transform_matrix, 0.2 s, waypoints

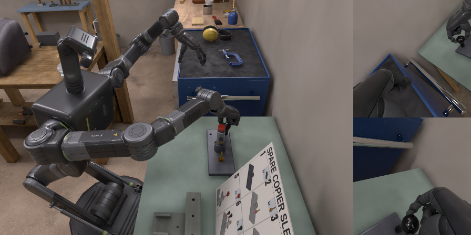R 611 198 889, 0 1 -100, 73 69 1, 12, tips 7 29 124, 22 67 125, 6 45 69, -10 42 62, -22 40 57. L 393 430 1058, 0 0 -100, -100 0 0, 96, tips 15 12 123, 21 -106 124, 4 -106 125, -13 -107 122, -28 -104 102. Base. Camera 681 -625 1617, -26 72 -64, 95 30 -6
right matrix: -0.687 0.726 0.003 0.611 0.726 0.687 0.015 0.198 0.009 0.013 -1.000 0.889; gripper: 0.012; thumb: 0.007 0.029 0.124; index: 0.022 0.067 0.125; middle: 0.006 0.045 0.069; ring: -0.010 0.042 0.062; little: -0.022 0.040 0.057
left matrix: 0.000 -1.000 -0.002 0.393 -1.000 0.000 -0.002 0.430 0.002 0.002 -1.000 1.058; gripper: 0.096; thumb: 0.015 0.012 0.123; index: 0.021 -0.106 0.124; middle: 0.004 -0.106 0.125; ring: -0.013 -0.107 0.122; little: -0.028 -0.104 0.102
base: 0.000 0.000 0.000

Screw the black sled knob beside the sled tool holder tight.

right matrix: -0.686 0.727 0.003 0.610 0.727 0.686 0.014 0.198 0.008 0.012 -1.000 0.890; gripper: 0.000; thumb: 0.020 0.047 0.118; index: 0.017 0.049 0.120; middle: 0.006 0.045 0.068; ring: -0.010 0.042 0.061; little: -0.022 0.041 0.057
left matrix: 0.000 -1.000 -0.001 0.393 -1.000 0.000 -0.001 0.430 0.001 0.001 -1.000 1.058
